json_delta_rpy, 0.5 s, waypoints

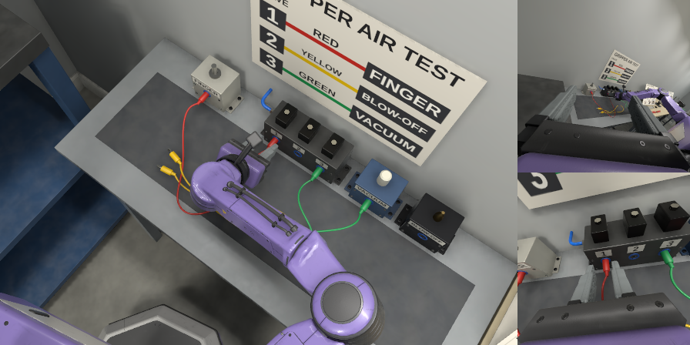R 615 -114 71, 80 -14 -58, -18 -98 0, 30. L 323 459 366, 72 -69 -7, -64 -71 30, 94. Camera 206 -293 1010, 34 16 -93, 42 -91 0

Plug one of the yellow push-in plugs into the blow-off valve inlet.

{"right": {"position": {"x": -52.8, "y": 50.9, "z": 14.4}, "rotation": {"roll": 1.9, "pitch": 10.6, "yaw": 33.8}}, "left": {"position": {"x": -0.5, "y": -0.3, "z": 0.3}}}
